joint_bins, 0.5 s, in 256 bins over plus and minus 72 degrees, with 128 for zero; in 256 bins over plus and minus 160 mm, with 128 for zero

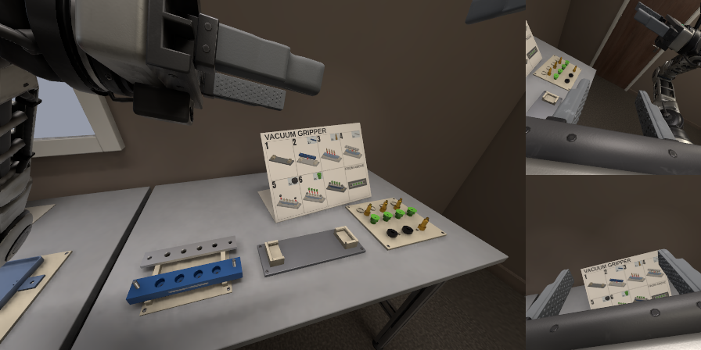R joints 42 91 30 139 -97 76 47, 326 -297 490, 99 8 -7, 9 -100 5, 110. L joints 80 26 -34 126 -87 63 35, 303 -50 421, 9 -97 -23, -94 -16 31, 60. Torso joints 396. Base. Camera 130 -10 434, 86 -10 -50, -11 -99 0

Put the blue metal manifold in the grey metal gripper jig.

128 128 128 128 128 128 128 255 107 149 129 131 143 143 90 140 128 128 128 128
